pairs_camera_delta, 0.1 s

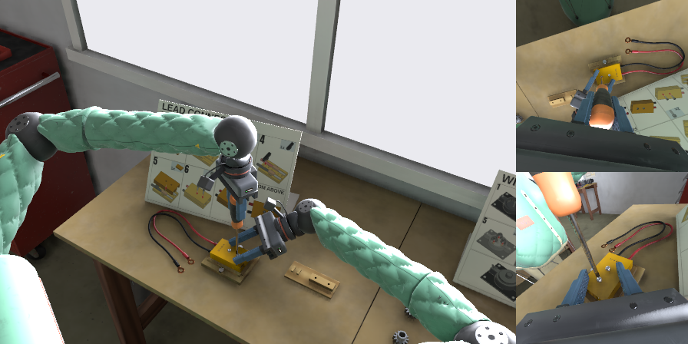R -55 199 1216, -90 43 10, -22 -64 74, 50. L -49 87 1111, -2 76 65, -51 -57 65, 29. Base. Camera 1858, 1 -76 -65

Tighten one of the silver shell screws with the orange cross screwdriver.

R: position x=-1 y=+1 z=+0 rotation rx=+0.1 ry=+0.3 rz=-0.3 | L: position x=+1 y=-1 z=-1 rotation rx=+0.3 ry=-20.9 rz=-17.9 grip=-10 | base forward=+0 left=+0 turn_left=+0.0
